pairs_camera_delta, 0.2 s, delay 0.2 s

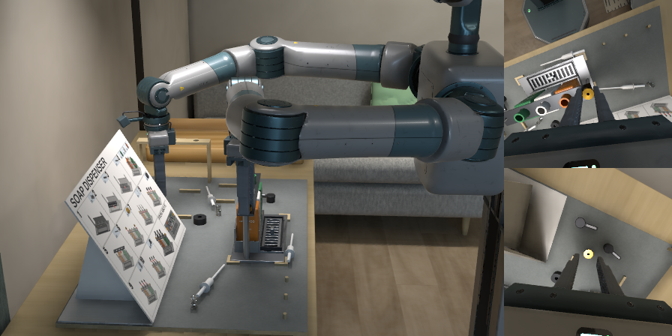R -239 53 1899, 1 93 36, -19 -35 92, 41. L -13 85 1624, 1 93 36, -27 35 -90, 26. Base. Camera 1661, -1 -93 -37

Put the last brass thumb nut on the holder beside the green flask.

R: position x=+0 y=+0 z=+0 | L: position x=-1 y=+0 z=+1 rotation rx=+0.7 ry=+57.2 rz=+22.5 grip=-26 | base forward=+0 left=+0 turn_left=+0.0
